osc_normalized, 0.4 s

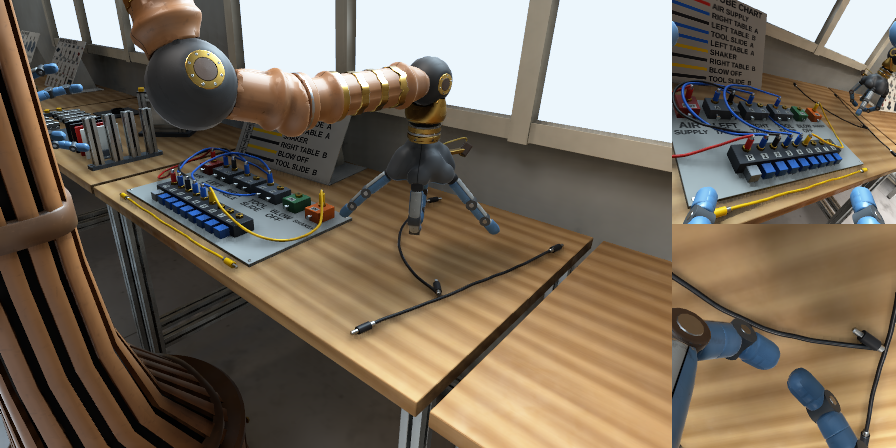R 481 -513 84, 0 0 -100, -86 -51 -1, 17, tips 0 -18 163, 145 0 159, 0 18 163, -146 0 157. L 122 296 245, 84 -55 1, -19 -26 95, 195, tips 0 110 179, 110 0 179, 0 -109 179, -109 0 179. Camera -221 -1006 505, 63 64 -44, 72 -70 0

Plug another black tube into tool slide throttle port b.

[-0.144, -0.122, -0.080, 0.002, -0.003, -0.357, 0.83, 0.000, 0.000, 0.000, 0.000, 0.000, 0.000, 0.000, 0.000, 0.000, 0.000, 0.000, 0.000, 0.001, 0.000, 0.000, 0.000, 0.000, 0.000, -1.00, 0.000, 0.000, 0.000, 0.000, 0.000, 0.000, 0.000, 0.000, 0.000, 0.000, 0.000, 0.000]
